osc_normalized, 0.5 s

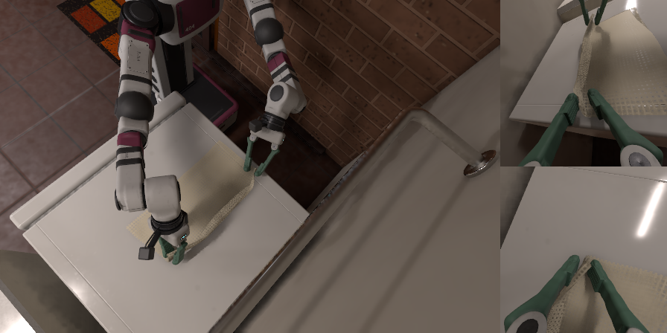R 601 -556 879, 37 -34 -86, -93 -15 -34, 16. L 590 -255 880, 33 -80 -50, -94 -28 -17, 16. Camera 695 -533 1669, -14 33 -93, 72 68 13

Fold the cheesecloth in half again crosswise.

[0.093, 0.001, 0.020, -0.044, -0.095, 0.035, 0.68, 0.099, 0.013, 0.014, -0.055, -0.079, 0.089, 0.68]
